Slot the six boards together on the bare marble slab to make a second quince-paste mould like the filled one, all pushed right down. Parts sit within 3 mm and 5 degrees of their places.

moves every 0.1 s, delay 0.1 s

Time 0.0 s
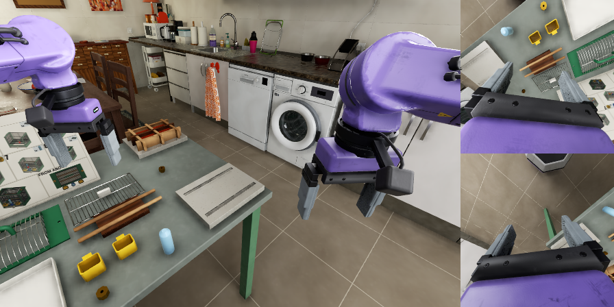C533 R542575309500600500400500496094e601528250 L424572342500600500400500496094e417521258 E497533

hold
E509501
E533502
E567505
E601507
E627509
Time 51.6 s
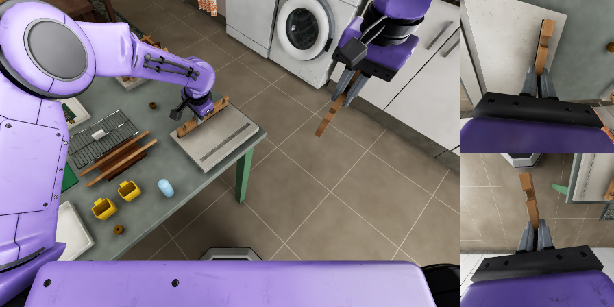C560 R553581321500600500421500562011e608526257 L472648363488598516434480573011e445539299 E500560

L502502498498500501500
L503501497498500500500
L503502498495500496500
L501502500492500493500
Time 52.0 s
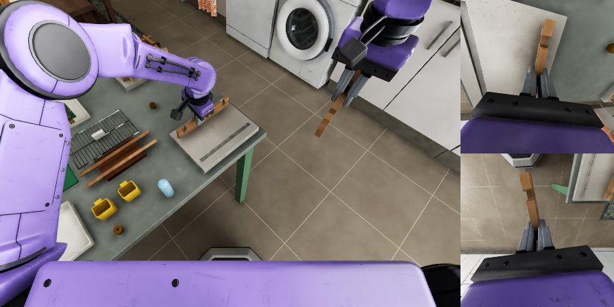C560 R553581321500600500421500562011e608526257 L472648362487598515435480573011e445540299 E500560

L500504502490500490500
L499505503490500490500
L499504502493500492500
L500503501496500496500
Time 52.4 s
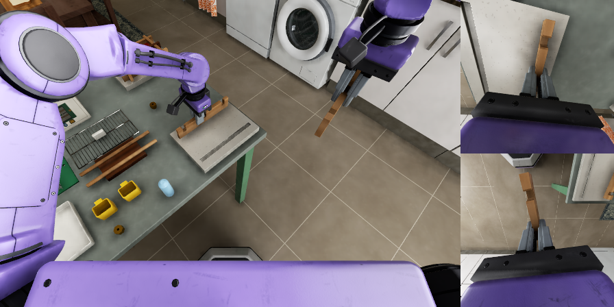C560 R553581321500600500421500562011e608526257 L472649363496600504434495575011e438546302 E500560

L500502501
L500500500
hold
hold
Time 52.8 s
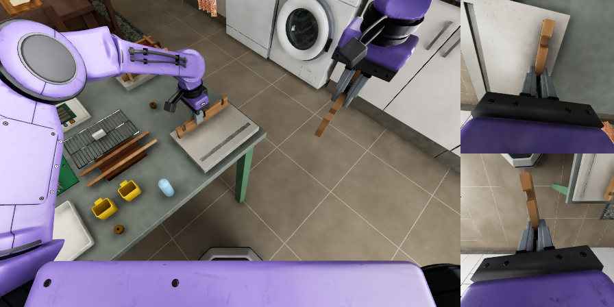C560 R553581321500600500421500562011e608526258 L471649364500600500434500575011e436548303 E500560

hold
L500500500500500500519
hold
hold
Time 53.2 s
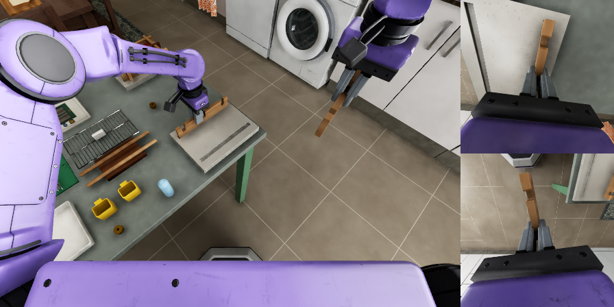C560 R553581321500600500421500562011e608526257 L471649364500600500434500575016e436547303 E500560

hold
L500500500
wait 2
R494504502 L500493500
R487510504501501501500 L500485500
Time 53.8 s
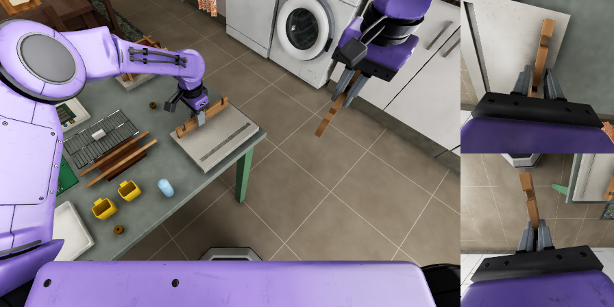C560 R553581321500600500421500562011e608526257 L471649364500600500434500575030e436548303 E500560

R474520508502502502500 L500471500
R463527510503503503500 L499460499
R455534513504504503500e477498529 L495450495500499500500e487472485
R451536515504504503500e474500533 L488446490500498500500
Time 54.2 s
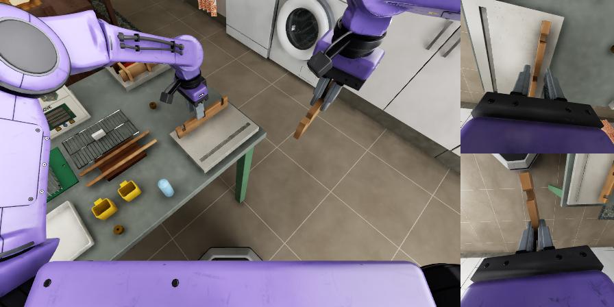C560 R543589324499600502423498564011e604525262 L471638363500600500433500575030e435542301 E500560

R449538515504504504500e470503535 L480448483500496500500
R449538516504504504500e467503534 L474452478499493500500
R449539515505504504500e464505532 L470456473499492500500
R449538516505504504500e461507531 L468457472499492500500
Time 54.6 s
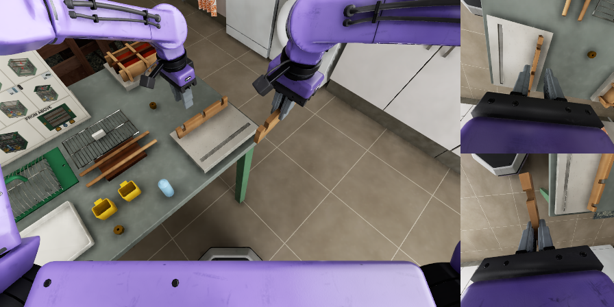C560 R526603330496600506427493568011e593525275 L464620357500600501429499570030e427530293 E500560

R449538515505504504500e459510530 L467458471499492500500
R449538515504504504500e457512528 L467458471499492500500
R450538515505504504500e456515526 L467458471499492500500
R453537515505504504500 L468459471499492500500
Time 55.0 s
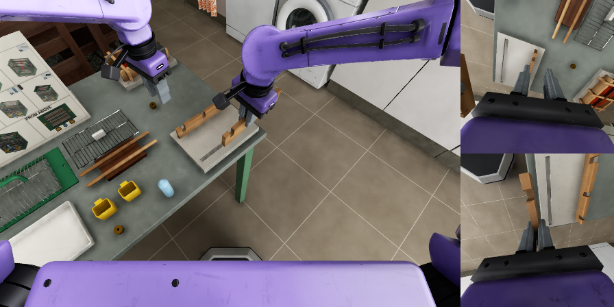C560 R507617336492599511430487571011e578528287 L452604347500600501422500563030e417519279 E500560

R461534512504504504500 L470461472498492500500
R471533509503503503500 L473464475498493500500
R481533506 L479472481499495501500
R489535504e483518511 L485481487499497501500
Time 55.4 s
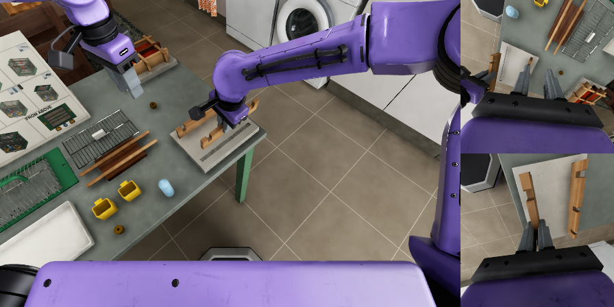C560 R494630340489598515434481573011e564534294 L441590338501600500417501556030e410512265 E500560

R495533503e489518510 L492491493499498501500
R498531501e492517509
R500522501
R500515499
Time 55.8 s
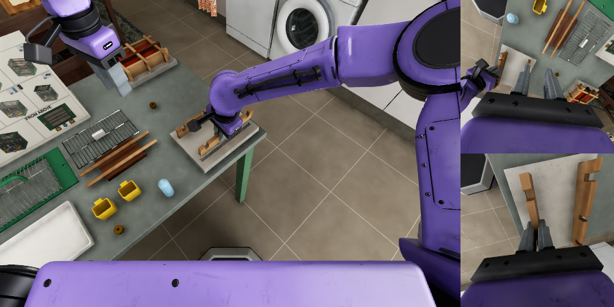C560 R491643341489598516434481573011e558542298 L438587335500600500416500554030e408511260 E500560

R500507500
R501505499 L500499499
hold
R501502500
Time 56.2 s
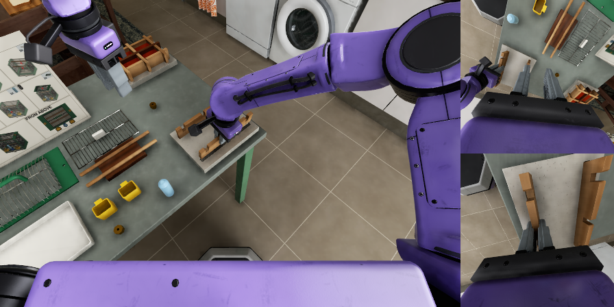C560 R492645341489598516434481573011e558543299 L438587336500600500416500554030e408511260 E500560

hold
hold
L500500500
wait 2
R500498499
R501498498
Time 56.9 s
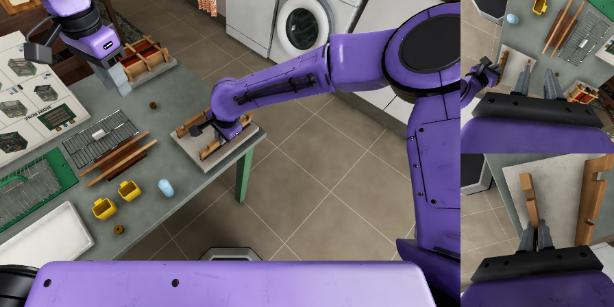C560 R492646341489598516434481573011e557543299 L438587336500600500416500554030e408511260 E500560

R501501498501500500500
R501506499
R500507500
R499505500
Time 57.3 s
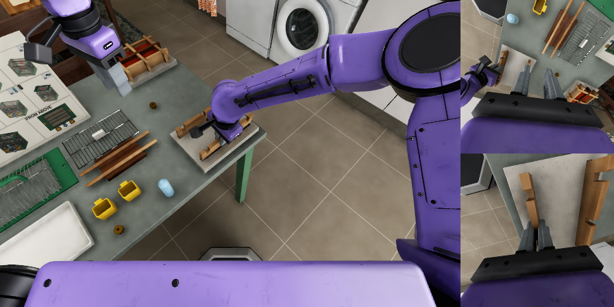C560 R492647341489598517434480573011e557542299 L438587336500600500416500554030e408511260 E500560

R498502498
R498501497
R498501497499500501500
R500502499498500502500
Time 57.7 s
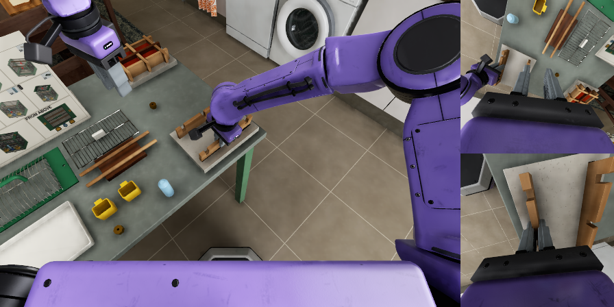C560 R491648340489598517434480573011e556543299 L438587336500600500416500554030e408511260 E500560

R502502498
R503502497498500500500
R502501498496500496500
R500502501492500492500
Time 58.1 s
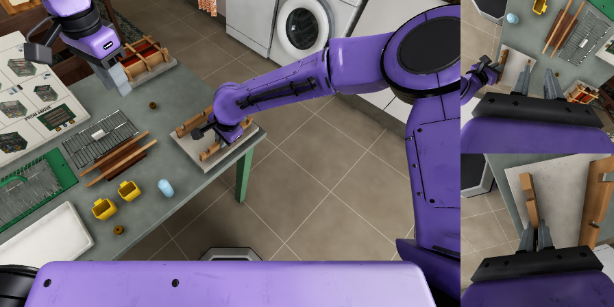C560 R492648340487598515435480573011e558544299 L438587336500600500416500554030e408511260 E500560

R499503502489500490500
R498505503490500491500
R499504502493500494500
R500503501
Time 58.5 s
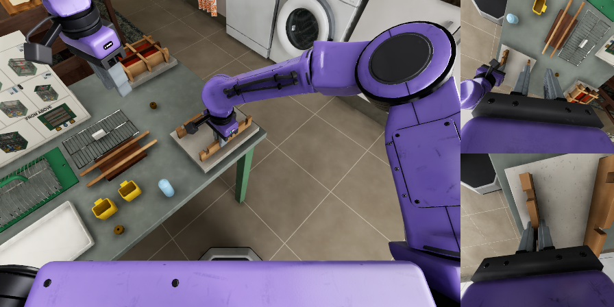C560 R491649341498600502434497575011e553549301 L438587336500600500416500554030e408511260 E500560

R500502501499500499500
R500500501
hold
hold
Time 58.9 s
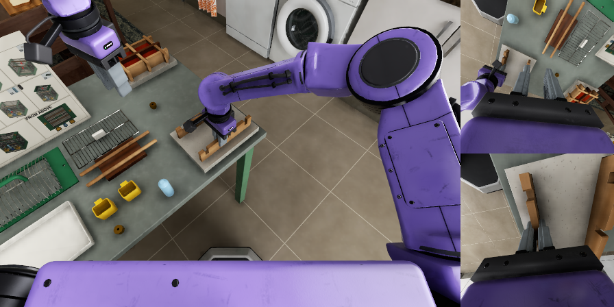C560 R491649341500600500433500575011e551551302 L438587336500600500416500554030e408511260 E500560

hold
R500500500500500500519
hold
hold
hold
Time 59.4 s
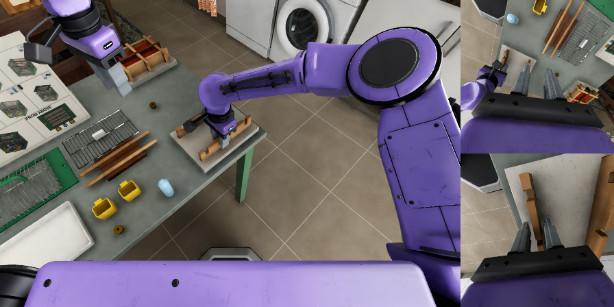C560 R491649341500600500433500575030e551551302 L438587336500600500416500554030e408511260 E500560

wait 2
R500493500e505499500
R500484500
R501468500
R503456499
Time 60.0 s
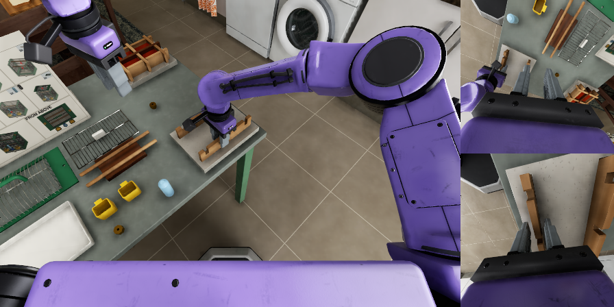C560 R491647341500600500433500575030e552550302 L438587336500600500416500554030e408511260 E500560

R511447497500499500500e519469488
R522447493500498500500e528469486
R534452490500496500500e539470484
R544459487500494500500e545474481
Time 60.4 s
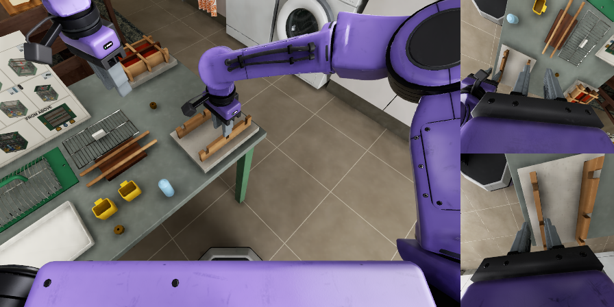C560 R495630340500600500433500574030e559540298 L438587336500600500416500554030e408511260 E500560

R549464485499493499500e549478479
R551465484499493499500e550482476
R551465484499494499500e549484473
R551466484499494500500e548488470
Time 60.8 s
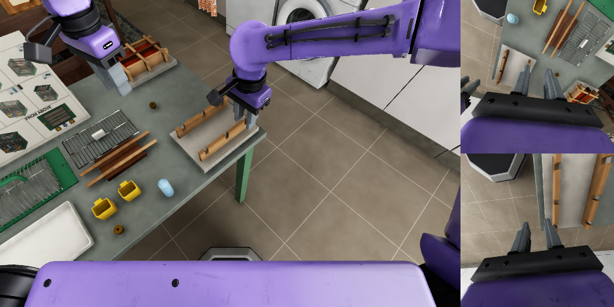C560 R511615335500600501427499568030e576531290 L438587336500600500416500554030e408511260 E500560

R551466484499494499500e546492468
R552466484499493499500e544496467
R551466484499493499500e542499465
R551466484499493499500e539501465
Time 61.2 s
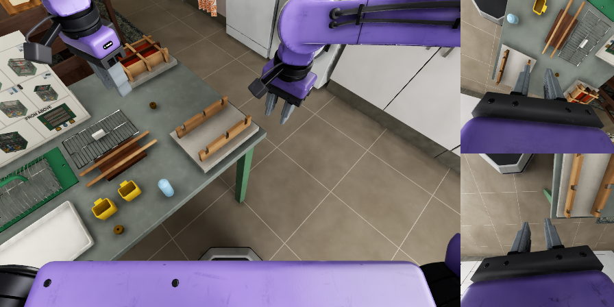C560 R529603329500600501422499563030e593527278 L438587336500600500416500554030e408511260 E500560

R548467485499494499500e535504466
R545470486498495499500e530506469
R535477490498496499500
R524485493499497499500
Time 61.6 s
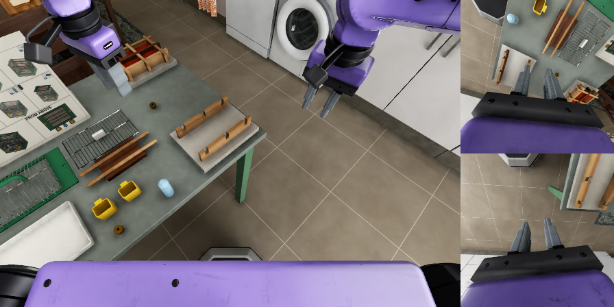C560 R547591323499600501417499556030e607529265 L438587336500600500416500554030e408511260 E500560

R513492496
hold
hold
hold
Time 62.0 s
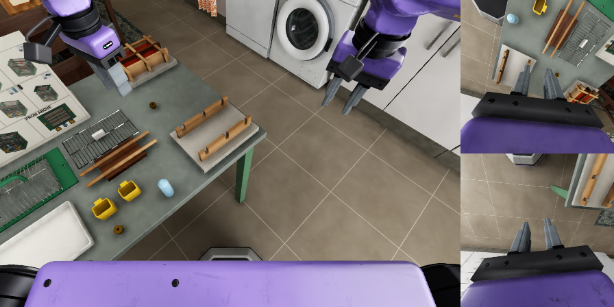C560 R553586321500600500416500554030e611530260 L438587336500600500416500554030e408511260 E500560

hold
B500500502
B500500507
B500500513
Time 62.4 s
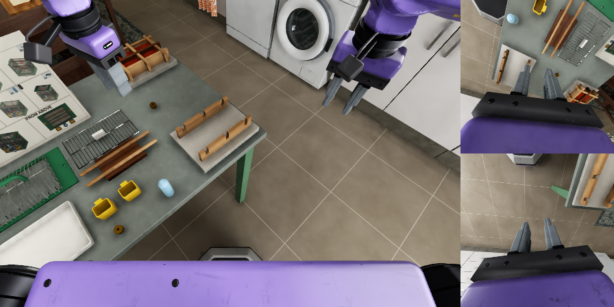C560 R553586321500600500416500554030e610530260 L438587336500600500416500554030e408511260 E500560

B500500518
B500500523
R499500500 B500500528
B500500533
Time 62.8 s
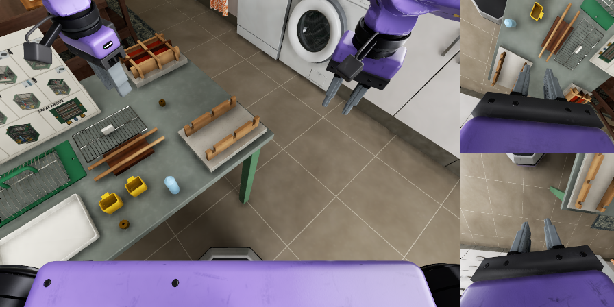C560 R553586321500600500416500554030e611530259 L438587336500600500416500554030e408511261 E500560

L499500499 B500500538
R499500501500499500500 B500500543
B500500547
B500500552
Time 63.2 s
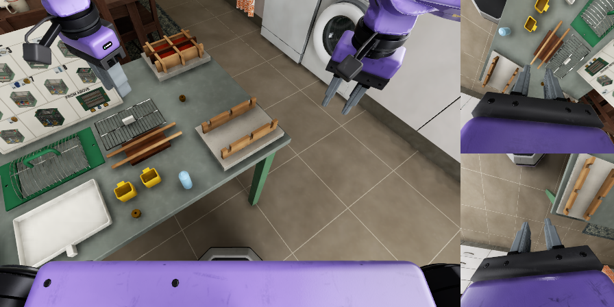C560 R553586321500600500416500553030e611530258 L438587335500600500416500554030e408511262 E500560

B500500556
B500500560
B500500564
L499500500 B500500568
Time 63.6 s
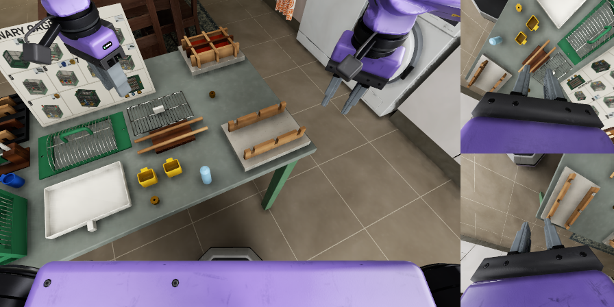C560 R553587321500600500415500553030e611530258 L438587335500600500416500554030e409511262 E500560

B500500571
B500500574
B500500577
B500500580
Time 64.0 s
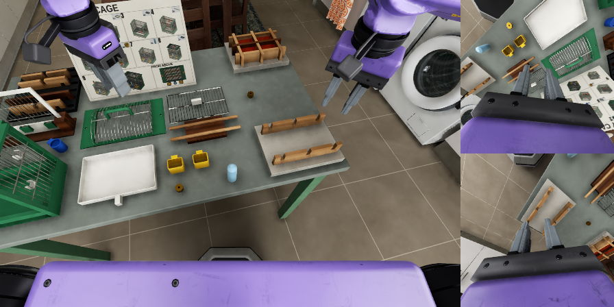C560 R553587321500600500415500553030e611530257 L438587335500600500416500554030e409511262 E500560

B500500582
R499499500 B500500585
B500500587
L499499499 B500500588
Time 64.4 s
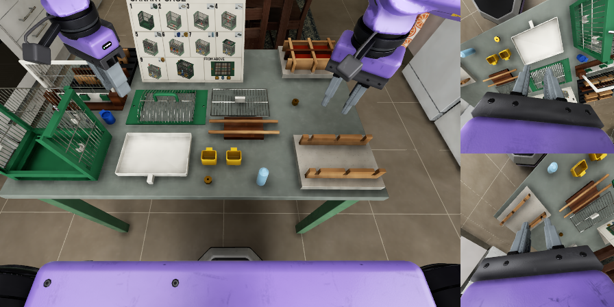C560 R553586322500600500415500553030e611530257 L438587335500600500416500554030e409511263 E500560

B500500589
R500500499 B500500590
B500500591
B500500592
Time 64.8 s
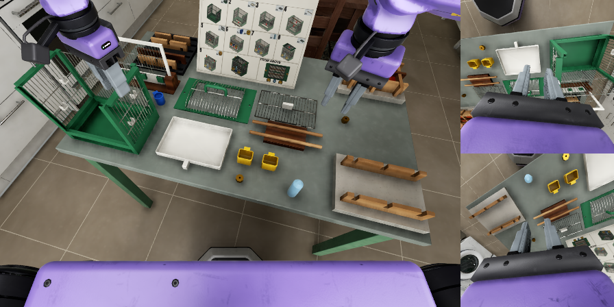C560 R553586321500600500415500553030e611530257 L438587335500600500416500554030e409511263 E500560

B500500592
B500500592
B500500591
B500500590
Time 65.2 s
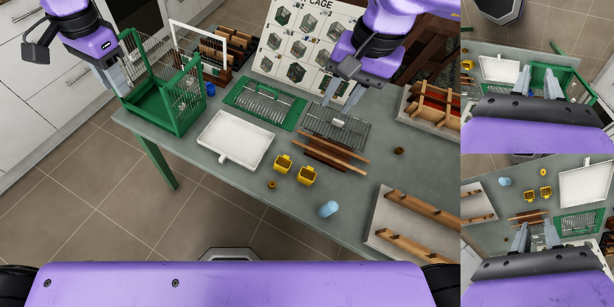C560 R553586321500600500415500553030e611530256 L438587335500600500416500554030e409511263 E500560

B500500589
B500500588
B500500586
B500500583
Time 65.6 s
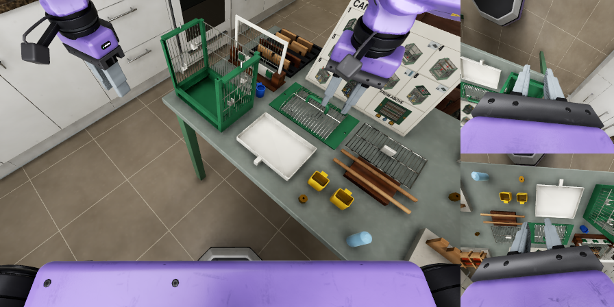C560 R553586321500600500415500553030e611530257 L438587335500600500416500554030e409511262 E500560

B500500581
B500500579
L501500500 B500500576
B500500572
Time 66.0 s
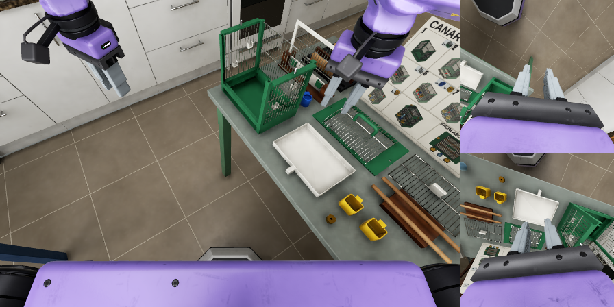C560 R553586321500600500415500553030e611530257 L438587335500600500416500554030e409511262 E500560

B500500569
B500500566
B500500562
B500500557
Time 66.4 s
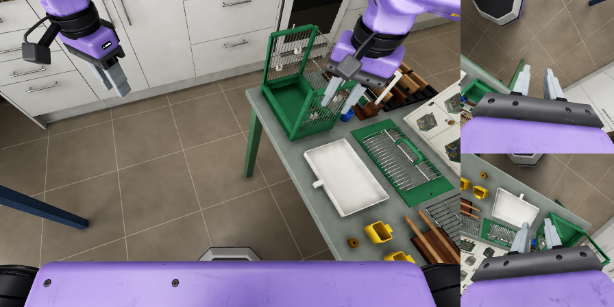C560 R553586321500600500415500553030e611530258 L438587335500600500416500554030e409511262 E500560

B500500553
R501500499 B500500549
L501500500 B500500545
B500500540
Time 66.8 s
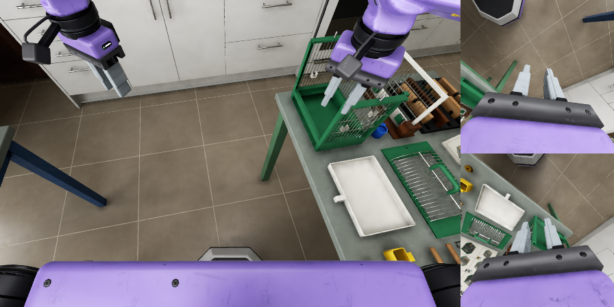C560 R553586321500600500415500553030e611530258 L438587335500600500416500554030e408511261 E500560

B500500535
B500500530
R501500500 B500500525
B500500520
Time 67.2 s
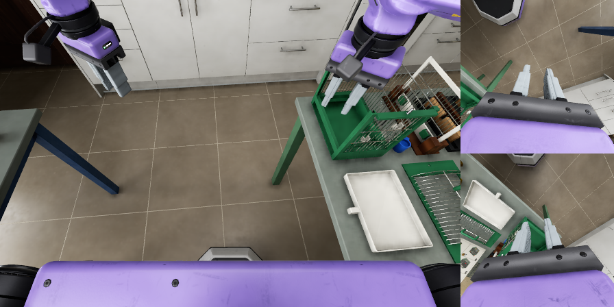C560 R553586321500600500415500553030e611530259 L438587335500600500416500554030e408511261 E500560

L501500500 B500500514
B500500509
hold
hold
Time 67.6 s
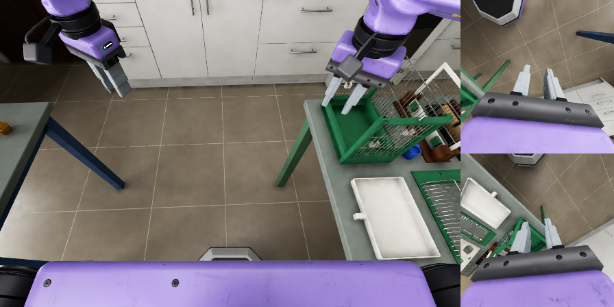C560 R553586321500600500415500553030e610530260 L438587336500600500416500554030e408511260 E500560

hold
B501500500
B505500500
B510500501
B516500501
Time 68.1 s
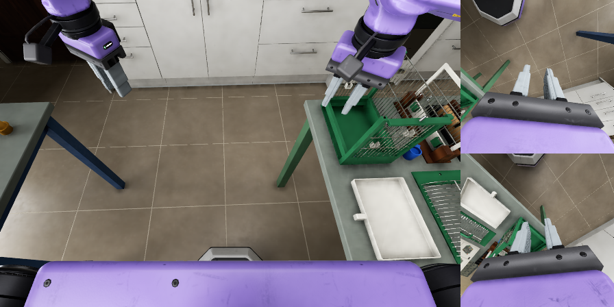C560 R553586321500600500415500553030e610530261 L438587336500600500416500554030e408511261 E500560

B522500501
B529500501
B534500501
B539500502
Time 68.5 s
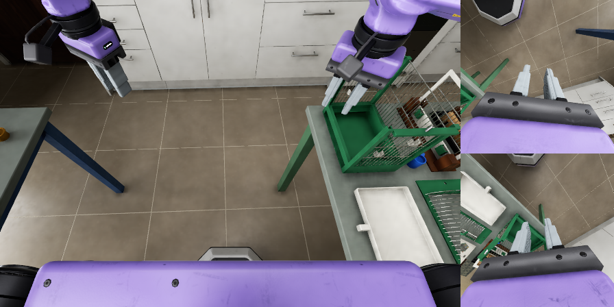C560 R553586321500600500415500553030e610530261 L438587336500600500416500554030e408511261 E500560

B544500502
B549500503
B554500503
B558500503
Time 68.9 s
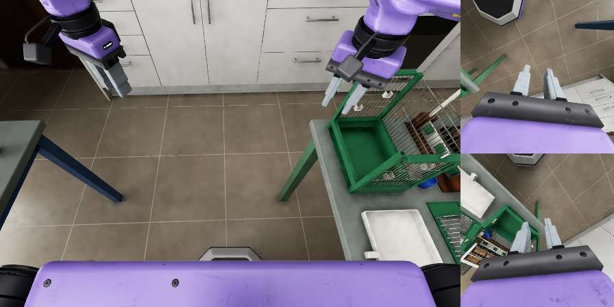C560 R553586321500600500415500553030e610530261 L438587336500600500416500554030e408511261 E500560

B562500503
B566500503
B569500503
B571500503
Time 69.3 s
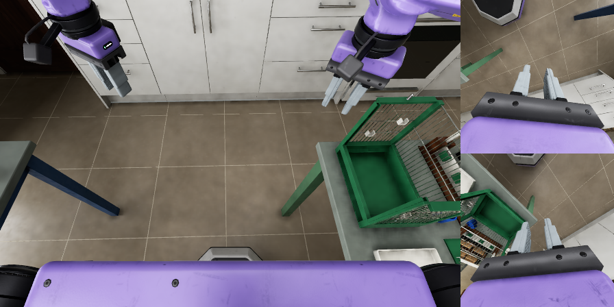C560 R553586321500600500415500553030e610530264 L438587336500600500416500554030e408511264 E500560

B573500504
B575500504
B577501504
B578501504
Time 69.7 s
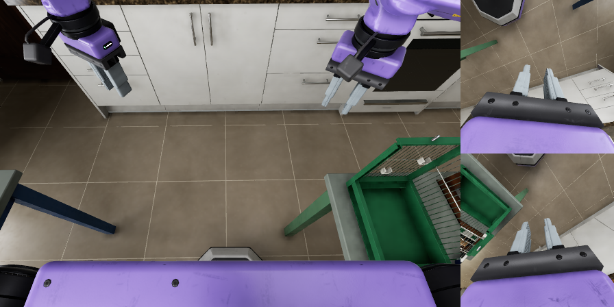C560 R553586321500600500415500553030e610530260 L438587336500600500416500554030e408511260 E500560

B578500503
B578500501
B578500503
B577500504
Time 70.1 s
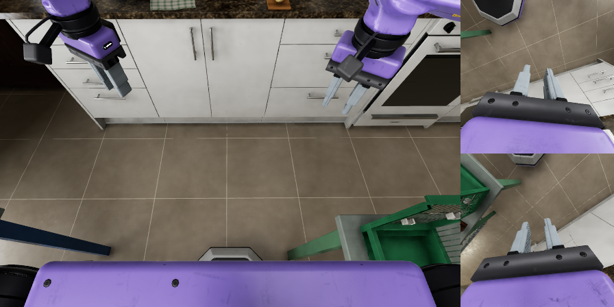C560 R553586321500600500415500553030e610530260 L438587335500600500416500554030e408511260 E500560

B575500504
B572501504
B570501504
B568500502
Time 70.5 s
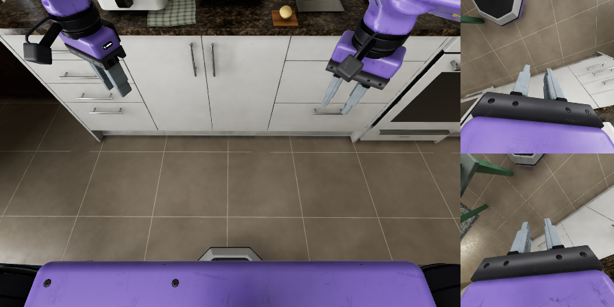C560 R553587321500600500415500553030e610530260 L438587335500600500416500554030e408511260 E500560

B565500501
B561500502
B557500503
B552500502
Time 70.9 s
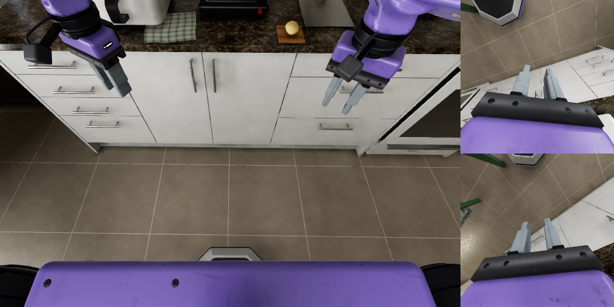C560 R553587321500600500415500553030e610530260 L438587335500600500416500554030e408511260 E500560

B548500503
B543500503
B538500502
B532500501
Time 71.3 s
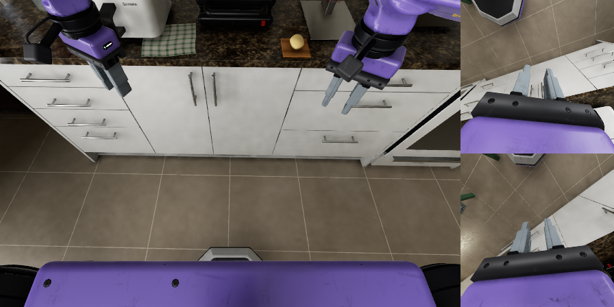C560 R553586321500600500415500553030e610530260 L438587335500600500416500554030e408511260 E500560

B527500501
B521500501
B515500501
B509500500
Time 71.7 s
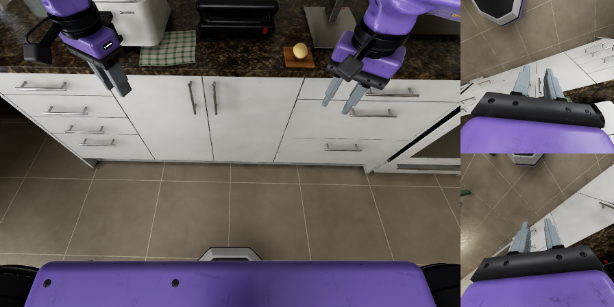C560 R553587321500600500415500553030e610530260 L438587335500600500416500554030e408511260 E500560

hold
B501500497
B503500493
B506500488
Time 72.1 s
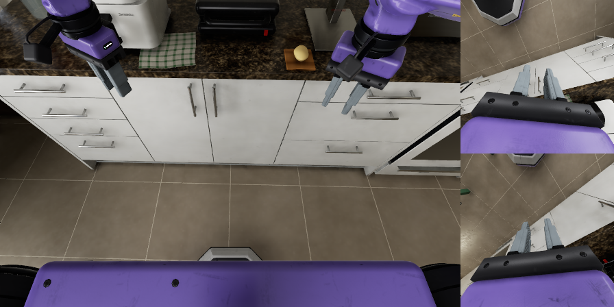C560 R553586321500600500415500553030e610530260 L438587336500600500416500554030e408511260 E500560

B509500483
B511500478
L501500501 B514500474
R501500499 B516500470
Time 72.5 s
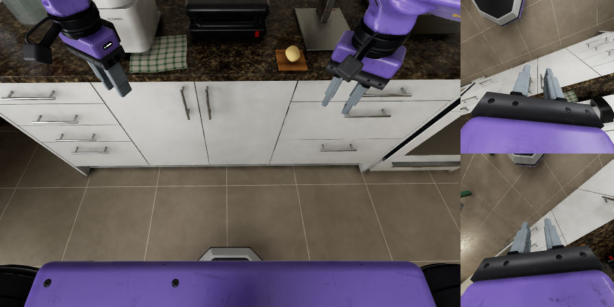C560 R553586321500600500415500553030e610530260 L438587335500600500416500554030e408511260 E500560

B519500466
B521499461
B523499456
B525499453
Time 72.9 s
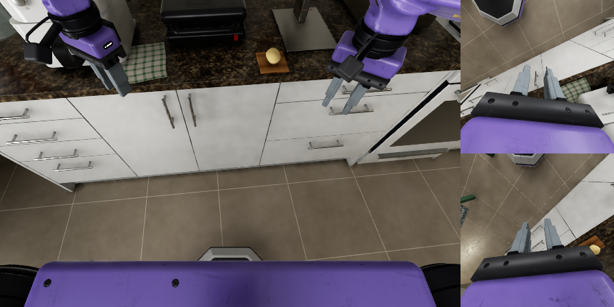C560 R553586321500600500415500553030e611530260 L438587336500600500416500554030e408511261 E500560

R501500500 L501500500 B528499450
B530499445
B532498441
L501500501 B533498437
